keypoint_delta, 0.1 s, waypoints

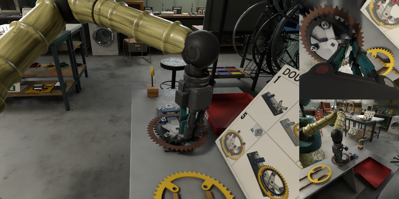R 117 346 447, 0 100 0, 41 0 -91, 13. Base. Camera 1312, 0 48 87, 100 0 0

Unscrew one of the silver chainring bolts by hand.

R506499495491499487508499514 B500500500
